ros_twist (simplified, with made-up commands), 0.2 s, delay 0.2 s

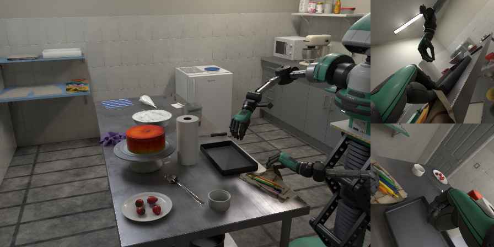R 491 -256 988, 17 11 -98, 83 52 20, 3, tips 15 38 124, 21 56 125, 4 56 125, -13 56 122, -28 58 109. L 413 -105 889, 48 -62 -61, -29 55 -78, 0, tips 15 -40 126, 22 -52 126, 4 -50 125, -12 -47 122, -28 -49 109. Base. Camera 1228 1047 1594, -31 -89 -34, -94 33 -1

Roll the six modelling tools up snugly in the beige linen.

right_twist: {linear: {x: 0.000, y: 0.000, z: 0.000}, angular: {x: 0.00, y: 0.00, z: 0.00}}
right_gripper: {position: 0.003}
right_thumb: {thumb_x: 0.000, thumb_y: 0.000, thumb_z: 0.000}
right_index: {index_x: 0.000, index_y: 0.000, index_z: 0.000}
right_middle: {middle_x: 0.000, middle_y: 0.000, middle_z: 0.000}
right_ring: {ring_x: 0.000, ring_y: 0.000, ring_z: 0.000}
right_little: {little_x: 0.000, little_y: 0.000, little_z: 0.000}
left_twist: {linear: {x: -0.001, y: 0.022, z: 0.010}, angular: {x: 0.32, y: -0.44, z: -0.39}}
left_gripper: {position: 0.000}
left_thumb: {thumb_x: 0.000, thumb_y: 0.000, thumb_z: 0.000}
left_index: {index_x: 0.000, index_y: 0.000, index_z: 0.000}
left_middle: {middle_x: 0.000, middle_y: 0.000, middle_z: 0.000}
left_ring: {ring_x: 0.000, ring_y: 0.000, ring_z: 0.000}
left_little: {little_x: 0.000, little_y: 0.000, little_z: 0.000}
cmd_vel: {linear: {x: 0.000, y: 0.000}, angular: {z: 0.00}}
